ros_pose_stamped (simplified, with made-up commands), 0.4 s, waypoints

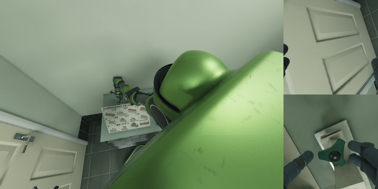R 597 -347 117, 0 0 -100, 55 -84 0, 55, tips 0 -36 145, 12 35 147, -12 36 147. L 427 422 184, 68 18 -71, -68 -18 -71, 126, tips 0 75 145, 12 -74 147, -12 -74 147. Base. Head -52 55. Camera 78 -57 992, 35 -45 -82, -79 -61 0
right_pose: {position: {x: 0.5969, y: -0.3475, z: 0.1170}, orientation: {x: 0.958, y: 0.286, z: -0.001, w: 0.001}}
right_gripper: {position: 0.0547}
right_thumb: {thumb_x: 0.0000, thumb_y: -0.0363, thumb_z: 0.1450}
right_index: {index_x: 0.0115, index_y: 0.0349, index_z: 0.1467}
right_middle: {middle_x: -0.0115, middle_y: 0.0360, middle_z: 0.1466}
left_pose: {position: {x: 0.4271, y: 0.4216, z: 0.1842}, orientation: {x: -0.733, y: 0.562, z: -0.233, w: 0.304}}
left_gripper: {position: 0.1261}
left_thumb: {thumb_x: 0.0000, thumb_y: 0.0752, thumb_z: 0.1454}
left_index: {index_x: 0.0115, index_y: -0.0741, index_z: 0.1465}
left_middle: {middle_x: -0.0115, middle_y: -0.0741, middle_z: 0.1465}
base: {forward: 0.0000, left: 0.0000, turn_left: 0.000}
head: {pan: -0.909, tilt: 0.959}

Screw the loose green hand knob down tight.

right_pose: {position: {x: 0.5968, y: -0.3474, z: 0.1167}, orientation: {x: 0.958, y: 0.286, z: -0.001, w: 0.001}}
right_gripper: {position: 0.0434}
right_thumb: {thumb_x: 0.0000, thumb_y: -0.0303, thumb_z: 0.1451}
right_index: {index_x: 0.0115, index_y: 0.0286, index_z: 0.1468}
right_middle: {middle_x: -0.0115, middle_y: 0.0295, middle_z: 0.1466}
head: {pan: -0.907, tilt: 0.959}
